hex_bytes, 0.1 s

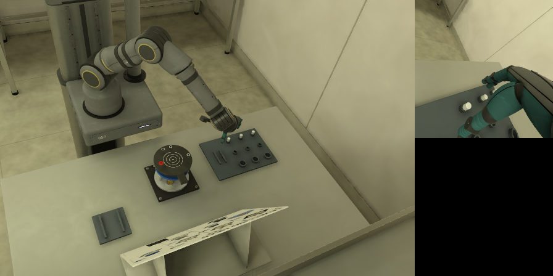R 206 1021 933, 5 100 7, 57 -8 82, 81, tips 13 -9 104, 20 85 106, 6 85 106. Base. Camera 1085, 9 75 66, 99 -12 0

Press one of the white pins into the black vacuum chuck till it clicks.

7FE7F08338008008003A78008167FA8008008007FF7DC800800800800
